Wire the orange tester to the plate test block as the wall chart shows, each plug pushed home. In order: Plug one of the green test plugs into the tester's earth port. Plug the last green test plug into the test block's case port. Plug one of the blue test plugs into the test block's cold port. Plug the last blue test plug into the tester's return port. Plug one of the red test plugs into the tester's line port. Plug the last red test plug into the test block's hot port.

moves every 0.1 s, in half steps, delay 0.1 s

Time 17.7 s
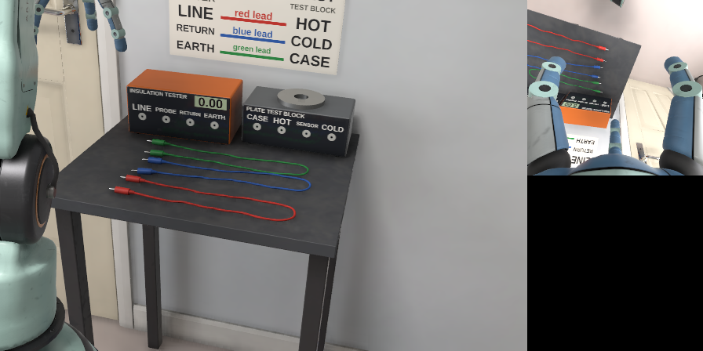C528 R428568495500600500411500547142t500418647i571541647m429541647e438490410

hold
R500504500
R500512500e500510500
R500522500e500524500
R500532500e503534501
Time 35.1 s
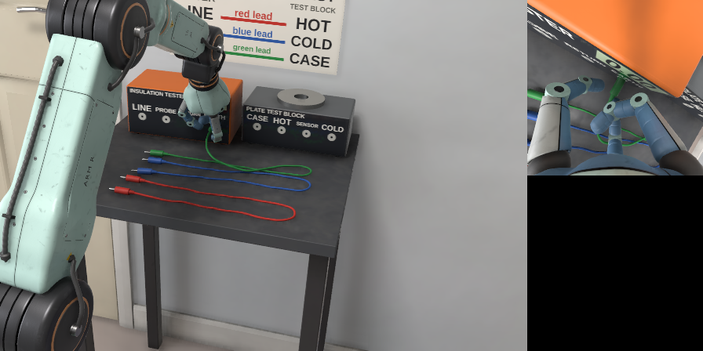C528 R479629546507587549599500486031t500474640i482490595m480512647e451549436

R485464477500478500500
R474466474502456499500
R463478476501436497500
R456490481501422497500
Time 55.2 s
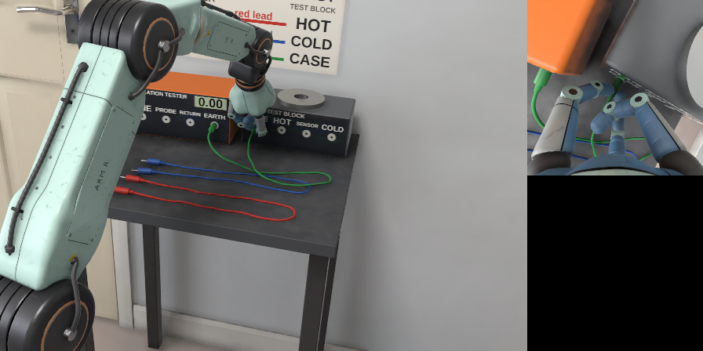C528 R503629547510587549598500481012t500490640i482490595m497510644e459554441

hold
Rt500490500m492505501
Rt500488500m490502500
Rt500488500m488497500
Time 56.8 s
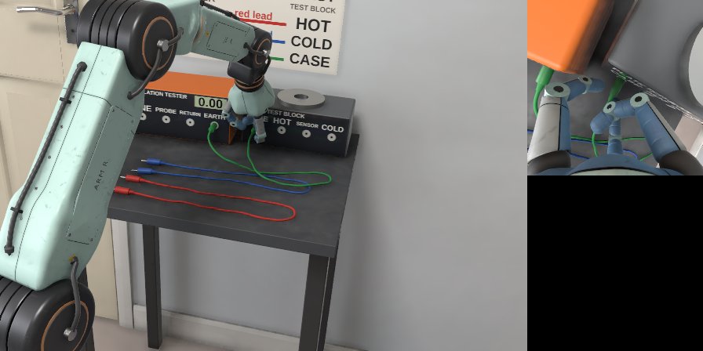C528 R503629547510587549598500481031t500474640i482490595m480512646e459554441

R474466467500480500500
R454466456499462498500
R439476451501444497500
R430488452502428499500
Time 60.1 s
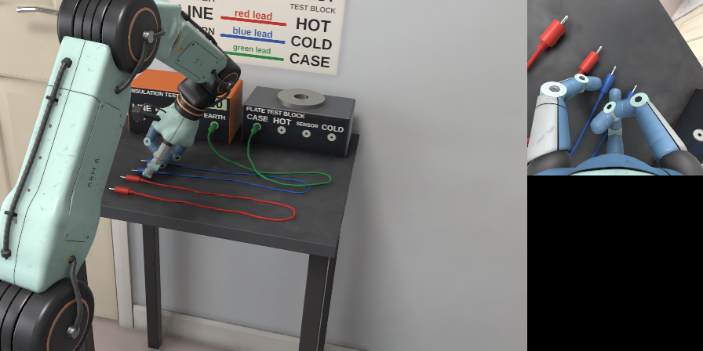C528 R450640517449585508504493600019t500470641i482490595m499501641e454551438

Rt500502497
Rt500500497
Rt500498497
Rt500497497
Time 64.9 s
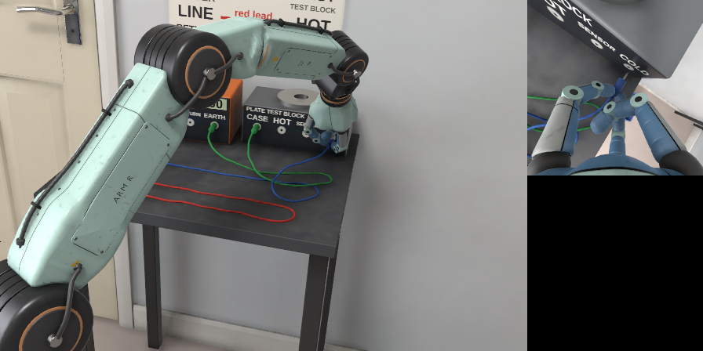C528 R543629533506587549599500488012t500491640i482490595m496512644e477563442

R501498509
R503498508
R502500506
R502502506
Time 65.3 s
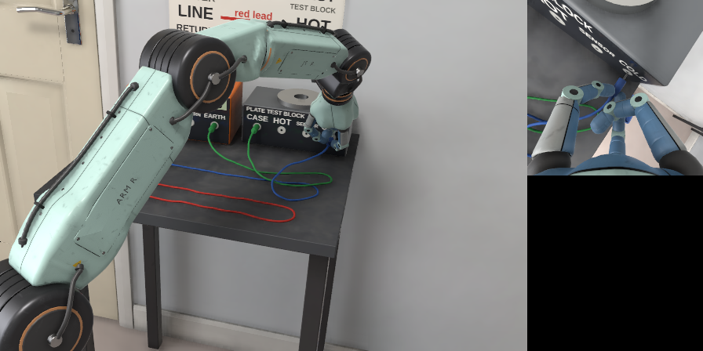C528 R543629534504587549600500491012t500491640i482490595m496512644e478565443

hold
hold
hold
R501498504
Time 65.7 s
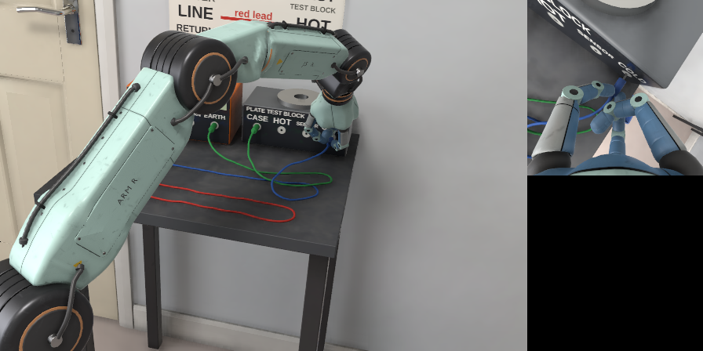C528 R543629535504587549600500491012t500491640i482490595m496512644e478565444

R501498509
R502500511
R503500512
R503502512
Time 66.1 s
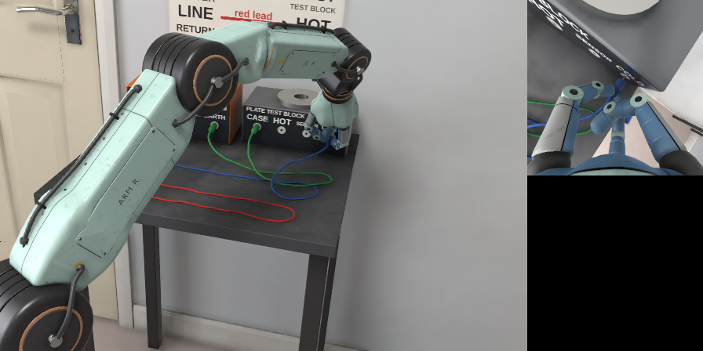C528 R543629536504587549600500491012t500491640i482490595m495511645e479566444

R502502511
hold
hold
R502500506
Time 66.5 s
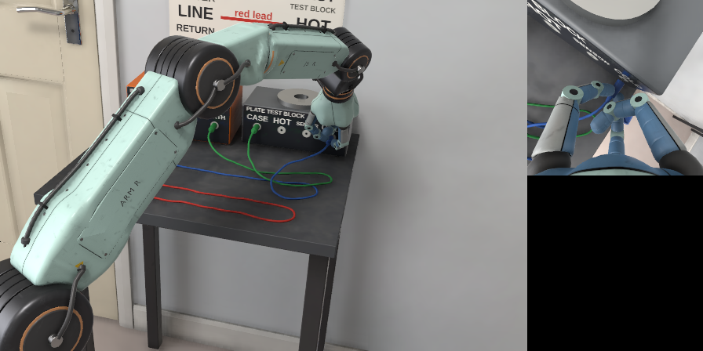C528 R544629537504587549600500491013t500490640i482490595m492510645e480567445

hold
hold
hold
hold
Rt500490500m497498498
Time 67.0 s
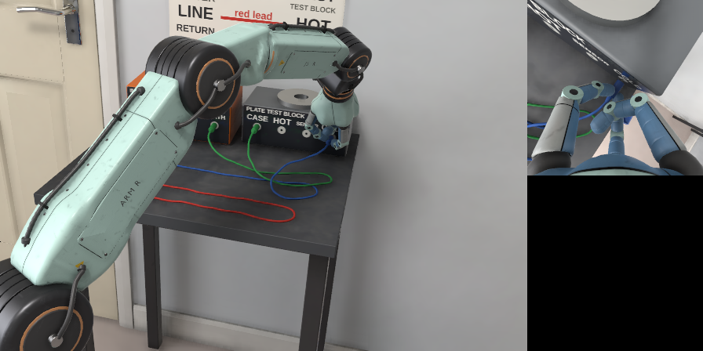C528 R544629537504587549600500491013t500491640i482490595m492510645e480568445

Rt500487500m491503499
Rm490500499
Rt500488499m489500498
Rt500491500m486500500
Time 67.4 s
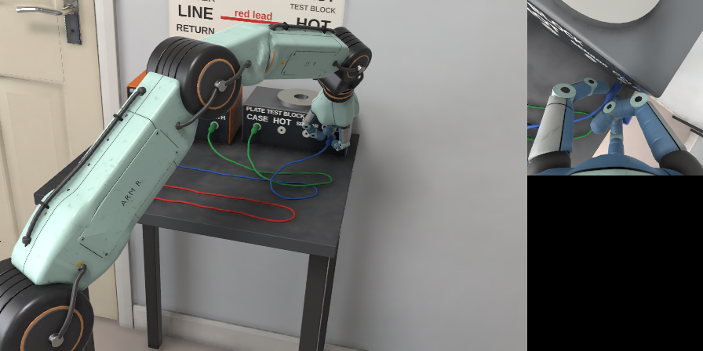C528 R544629538504587549600500491024t500480640i482490595m486512644e480568446

Rt500495501m486503502
Rm494503503
Rt500502500m504501502
Rt500502500m508499501
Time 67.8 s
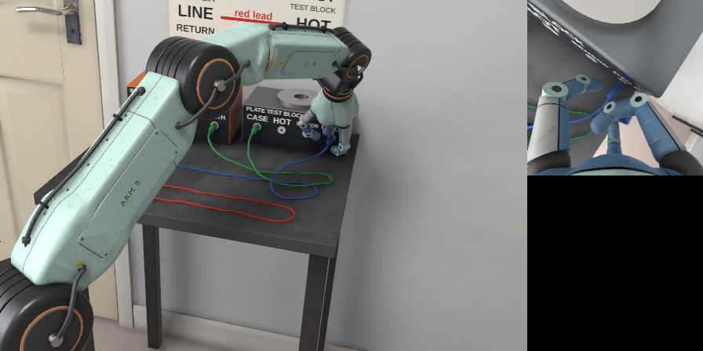C528 R544629538504587549600500491037t500472641i482490595m471513645e480568446

hold
Rm504498500
Rt500501499
R499500498
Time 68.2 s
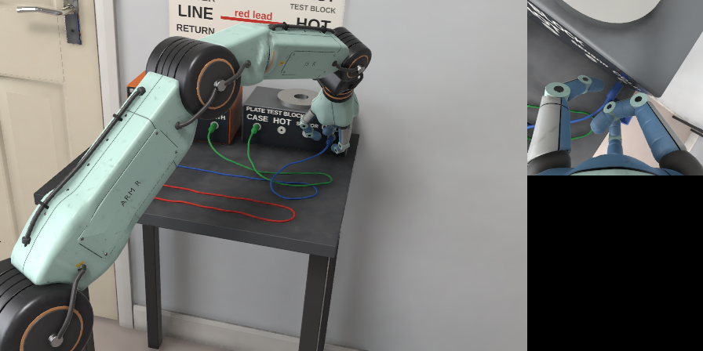C528 R544629538504587549600500491031t500474641i482490595m479512646e480568445

R499502491497494499500
R499502484497488499500
R501504480496486501500
R500504481496488501500
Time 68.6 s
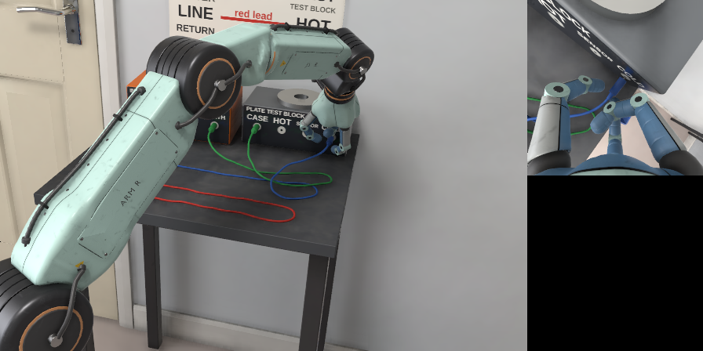C528 R543629535502588548600500497030t500475640i482490595m480511646e480567445

R500504488496490501500
R499502491
R501502494498496501500
hold
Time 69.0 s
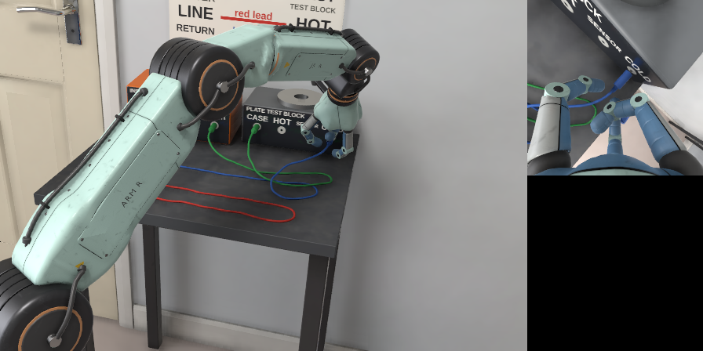C528 R543630533499589546600500503030t500475640i482490595m480511646e481568444

R500500500500500500500
hold
R500500500
Rt500511500m508495501
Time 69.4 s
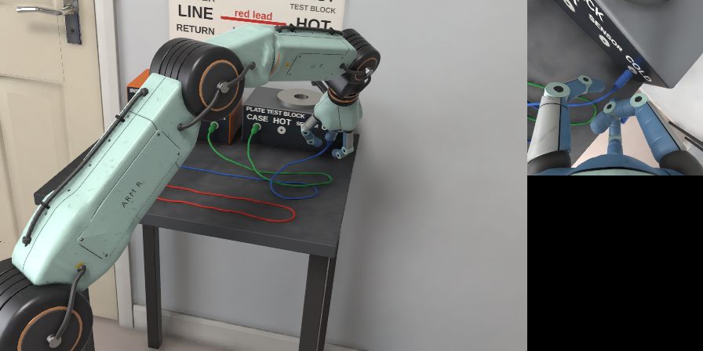C528 R543630533498589546600500504030t500475640i482490595m480511646e481568444

Rt500516500m511494499
Rt500516499m512494497
Rt500509500m514492495
Rt500503500m511494495
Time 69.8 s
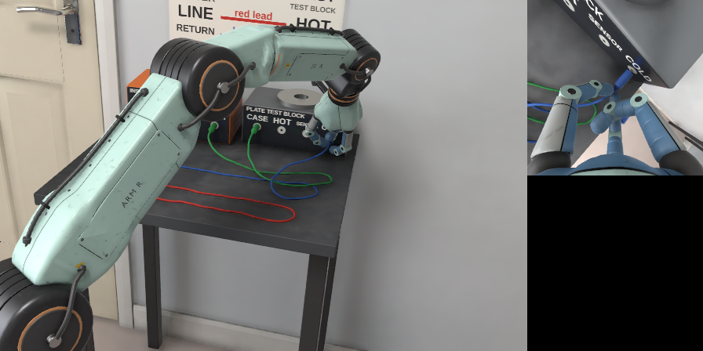C528 R543630533498589546600500504012t500490639i482490595m490506645e481568444

Rt500502499m509494496
Rt500504496m514492492
Rm515492491
Rt500504496m516492489
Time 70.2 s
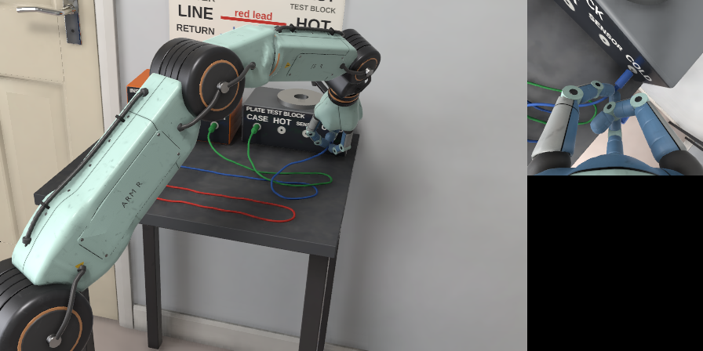C528 R543630533498589546600500504009t500490639i482490595m493503645e481568444

Rt500505495m517492488
Rt500507494
hold
hold
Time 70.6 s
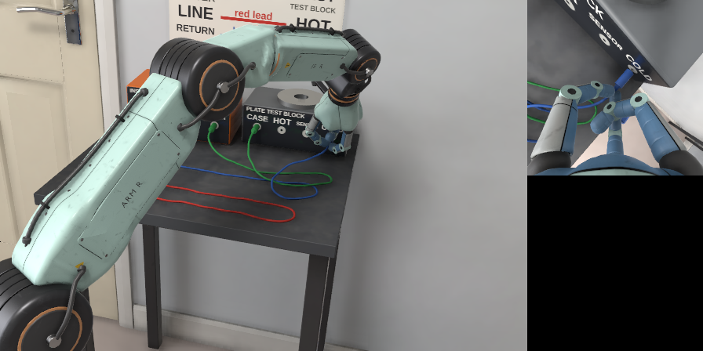C528 R543630532498589546600500504008t500491638i482490595m495503643e481568444

hold
R499500506
R500498507
R500498512
R502498513
R501500516t500503501m507495496
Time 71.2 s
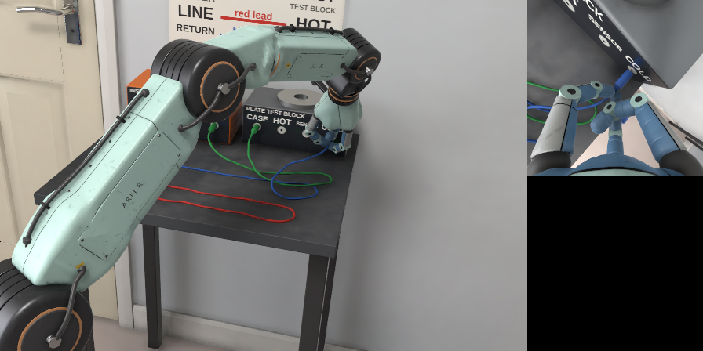C528 R543630533498589545600500504008t500491637i482490595m495503643e481568445

R502500518t500507500m510492494
R502502518t500510498m512490492
R502502513t500513494m514489489
Rt500515490m514488488
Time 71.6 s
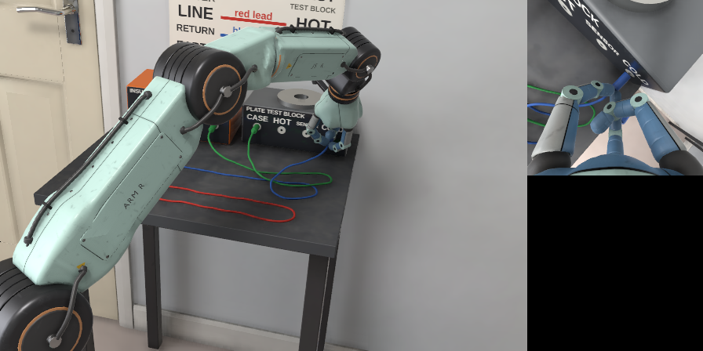C528 R544629534498589545600500504009t500490640i482490595m494504645e482570446

Rt500514491m514487488
hold
hold
hold
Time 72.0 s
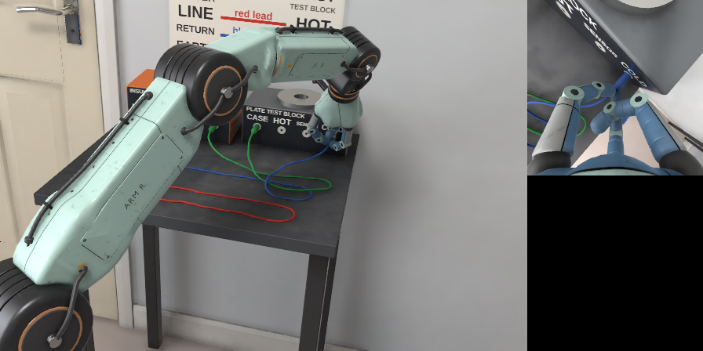C528 R544629535498589545600500504008t500492640i482490595m495505644e482570446

R500502500
R498502494
R496502491
R497500488
R498500489
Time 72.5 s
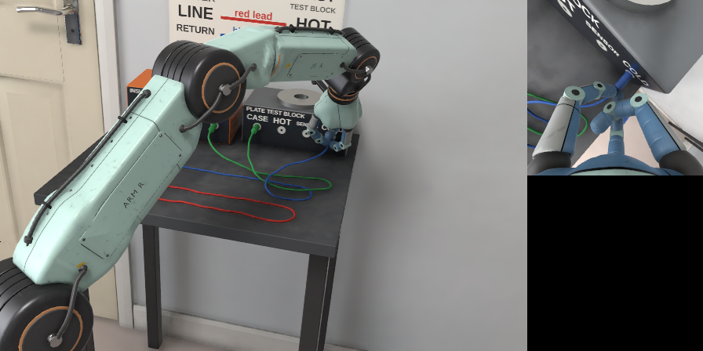C528 R543630534498589546600500504008t500493639i482490595m497507644e481569445

R499500491
hold
Rt500496501m498491499
R499498496t500495500m496486498
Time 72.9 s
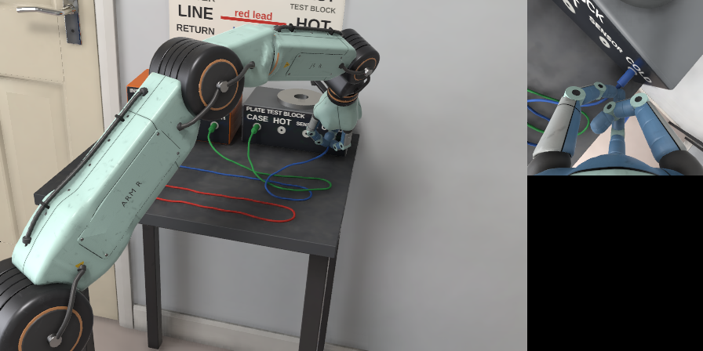C528 R543630533499589546600500503006t500494639i482490595m501507642e481568444

Rt500494499m497485497
Rt500499498m498485496
Rt500492500m499493498
Rt500486501m500498499
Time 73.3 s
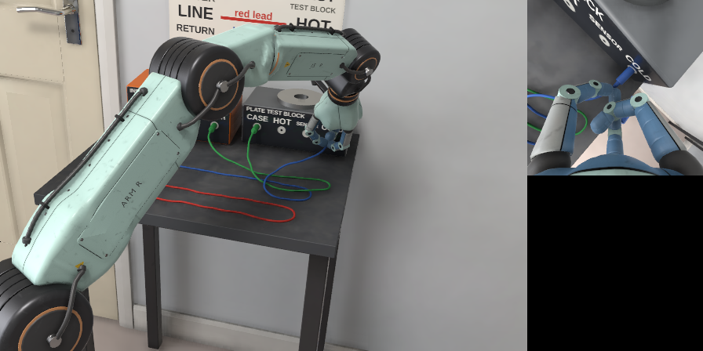C528 R543630533499589546600500503007t500488639i482490595m499499641e481568444

Rt500485502m500500499
Rt500487501m500501500
hold
Rt500497500
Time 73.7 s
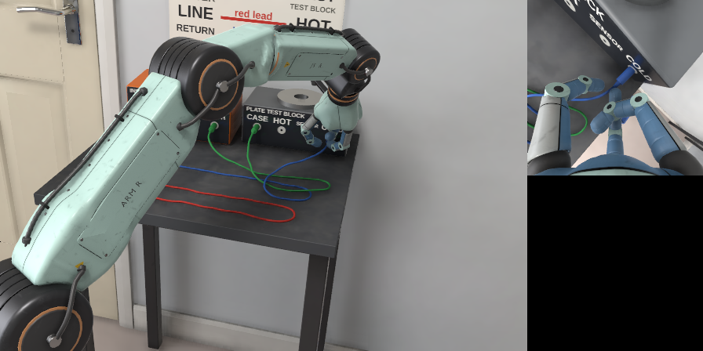C528 R543630532499589546600500503017t500473641i482490595m500501641e481567444

hold
hold
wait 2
R491488494
R478474485500498500500m499498500
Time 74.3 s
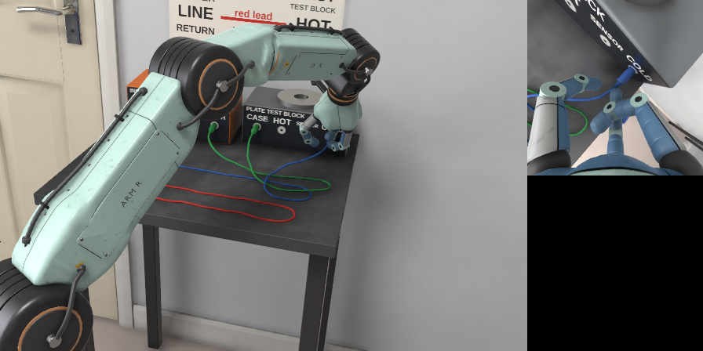C528 R543630532498589546600500503019t500470641i482490595m500502641e481567444

R449472481500486500500
R419480482502472499500
R395488485502456499500
R380494488502444499500m501500500
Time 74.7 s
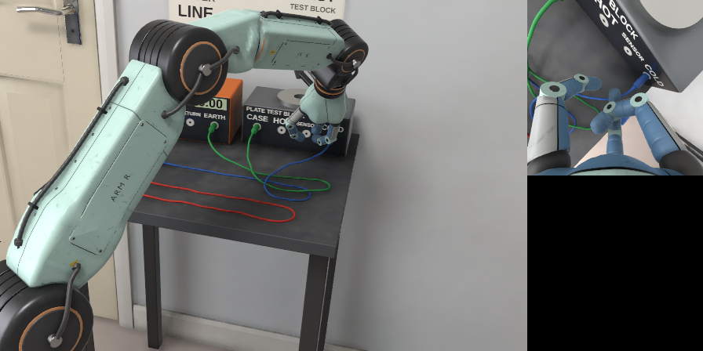C528 R532625529494589546599499514019t500470641i482490595m499500641e474559439

R379500491503434498500
R380504495504430499500
R380508500504426502500
R380512503504426502500
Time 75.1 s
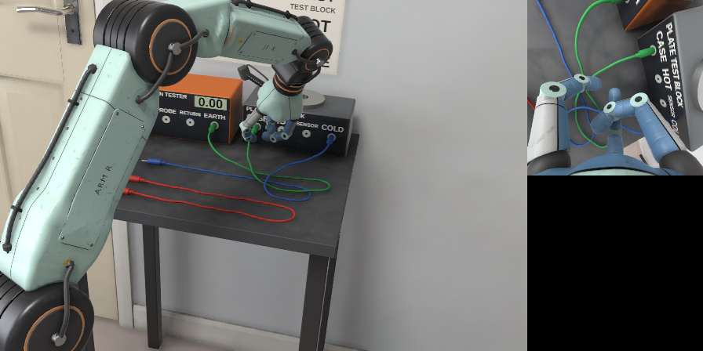C528 R505624527475588541582496557018t500470641i482490595m499500641e465553436

R381514504504428502500
R377516506504430502500
R371522508502436503500
R374530509502446503500
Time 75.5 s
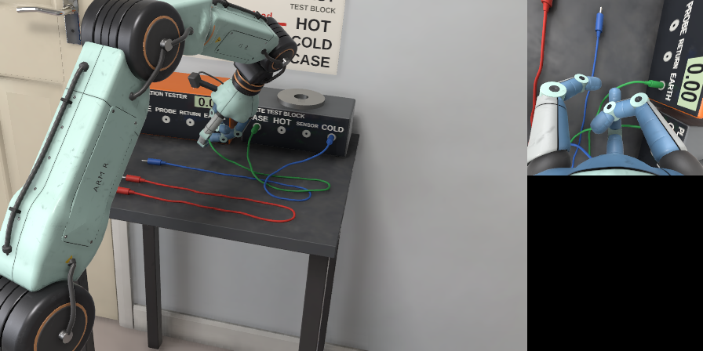C528 R478627527457586525541494591018t500470641i482490595m500500641e461553439

R402538507502466503500
R434540505501486502500
R468526502
hold
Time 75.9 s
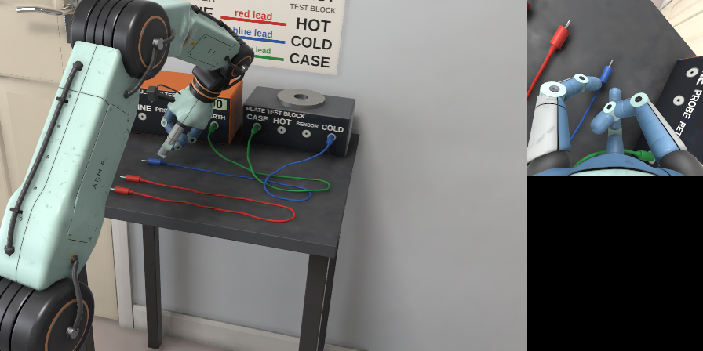C528 R456635528450586514515493599018t500470641i482490595m500500641e456554442

R500500500
hold
R500502500
R499510498498498501500
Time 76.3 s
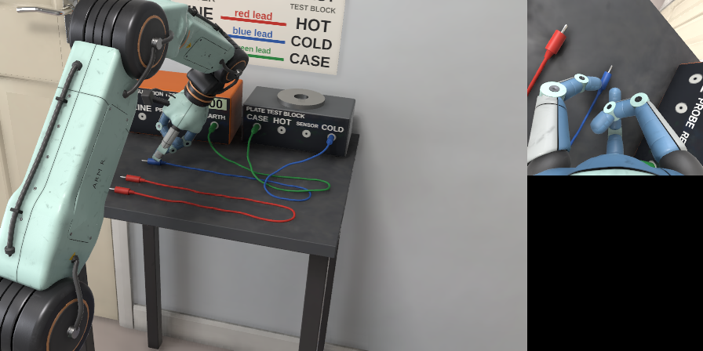C528 R455636528450586514515493599018t500470641i482490595m500500641e456554442

R496518498498496501500
R497520499
R499518498
R499514498
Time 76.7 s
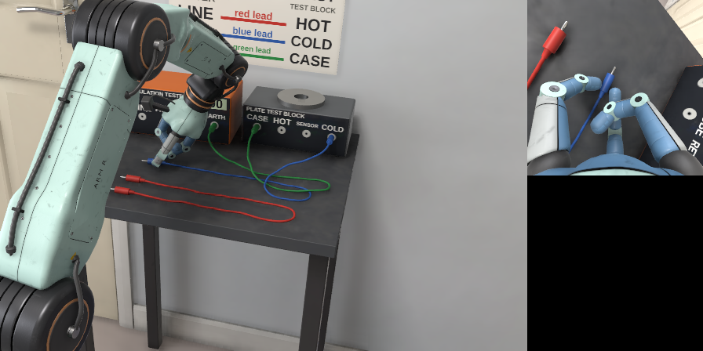C528 R454639527449585512513494599018t500470641i482490595m500500641e456555444

R500510500
R500506500t500501498
Rt500501497
Rt500499497
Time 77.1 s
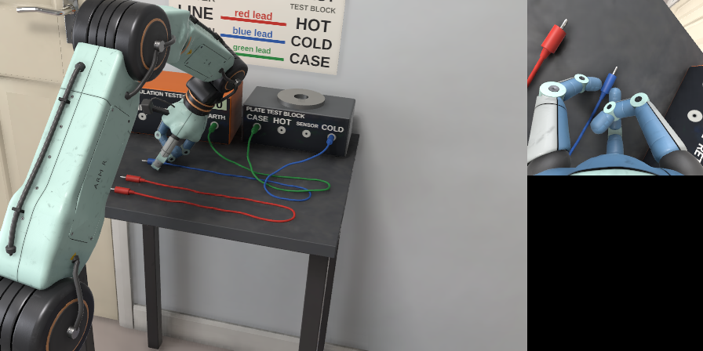C528 R454641527449585512513494599018t500470639i482490595m500500641e457555444

Rt500499497
Rt500509498m498501500
Rt500515502m497502501
Rm496503502
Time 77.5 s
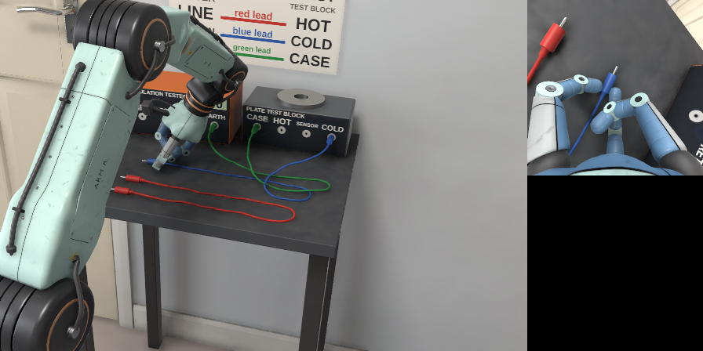C528 R454641527449585512513494599015t500474636i482490595m500500640e457555444

Rt500513503m495502503
Rt500516499m495497502
Rt500518496m496491501
Rt500522489m498485498
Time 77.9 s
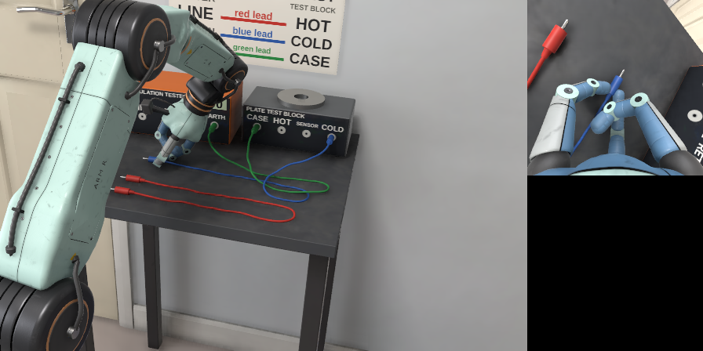C528 R454640527449585512513494599013t500486641i482490595m498508643e457555444

Rt500521488m502482495
Rt500517490m507480491
hold
hold
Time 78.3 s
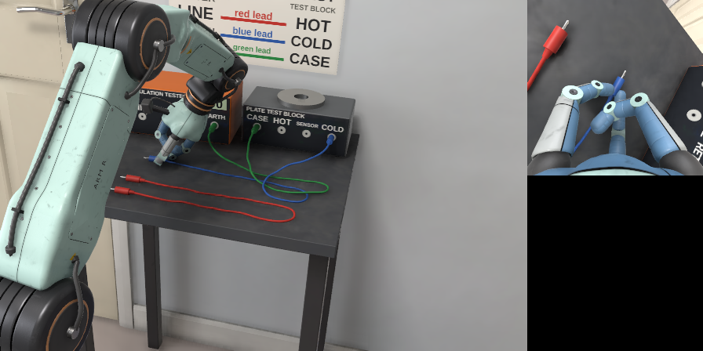C528 R454640527449585512513494599012t500490641i482490595m498510645e457555444

R501494504500502500500
R502482503500506500500
R504474502500520500500
R506472501500536500500
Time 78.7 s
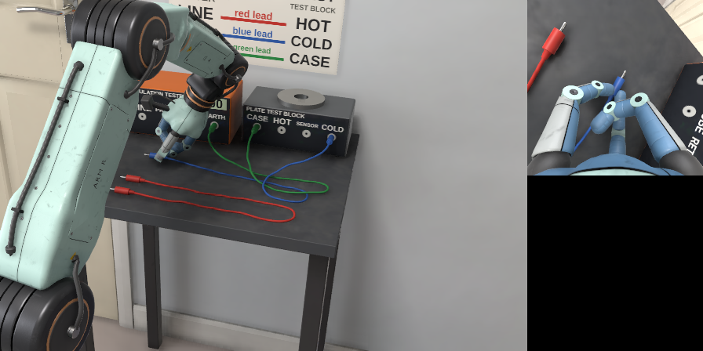C528 R454638527450585514517494598012t500490641i482490595m498511645e456554443

R507474503497550499500
R509476503497556499500
R511478505498560501500
R512482507498560501500
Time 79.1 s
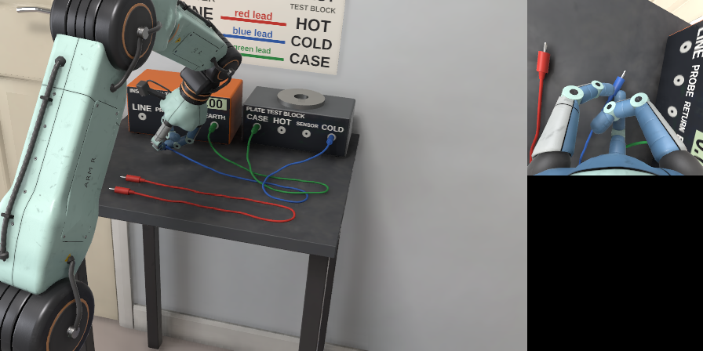C528 R457632529459586531553495585012t500490641i482490595m498511645e453549435

R513484508497560499500
R512486511497560499500
R510490512498560501500
R512494514498560501500
